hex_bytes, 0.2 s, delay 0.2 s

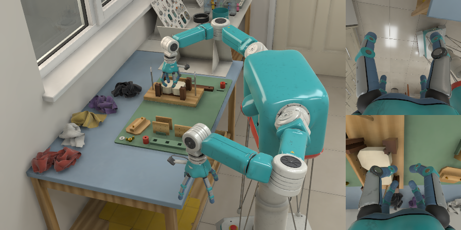R -74 1083 1857, -4 100 0, -90 -4 -43, 39, tips 0 -26 123, 26 0 124, 0 26 123, -26 0 123. L 28 1006 1024, 0 100 0, -54 0 84, 126, tips 0 73 123, 73 0 123, 0 -73 123, -73 0 123. Base. Camera 1224, -3 57 82, 100 6 0

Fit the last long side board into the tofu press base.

99E86F81381F816801B19800800800800800800800800800800800800800800800800800800000800800800800800800800800800800800800800800800
